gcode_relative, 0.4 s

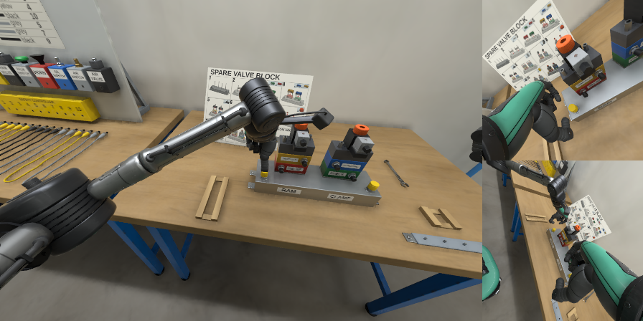R 271 -334 295, -1 1 -100, 87 50 0, 23, tips 17 21 106, 17 73 107, 6 43 74, -10 40 66, -22 39 60. L 523 -122 128, -4 -4 -100, -97 26 2, 23, tips 17 -21 107, 17 -73 108, 6 -44 74, -10 -40 66, -21 -39 59. Base. Camera 184 -11 428, 76 -10 -65, -11 -99 2

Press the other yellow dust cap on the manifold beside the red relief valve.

T2 G91 G1 X-52.1 Y12.4 Z84.3 A0.3 B-0.2 C-0.5 S23.4
